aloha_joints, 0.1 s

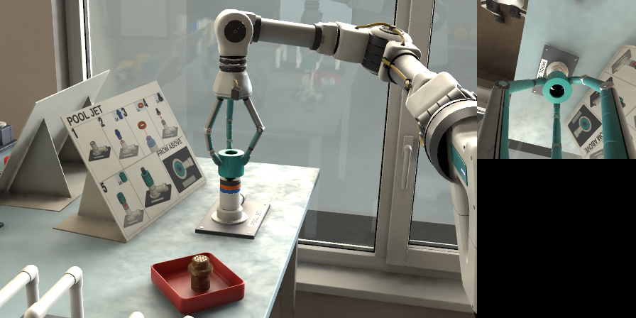R joints -34 104 52 92 -80 98 -149, 502 -461 156, 0 0 -100, 95 -30 0, 49, tips 0 -30 198, 27 17 199, -27 16 199. Torso joints 220. Base. Camera 334 989 638, 10 -94 -31, -99 -11 2
[-0.586, 1.815, 0.915, 1.608, -1.393, 1.707, -2.601, 0.28, 0.000, -0.030, 0.198, 0.027, 0.017, 0.199, -0.027, 0.016, 0.199, 0.220, 0.000, 0.000, 0.000]

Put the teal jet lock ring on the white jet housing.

[-0.588, 1.813, 0.913, 1.611, -1.395, 1.702, -2.601, 0.20, 0.000, 0.004, 0.187, -0.019, -0.012, 0.177, 0.021, -0.012, 0.176, 0.220, 0.000, 0.000, 0.000]
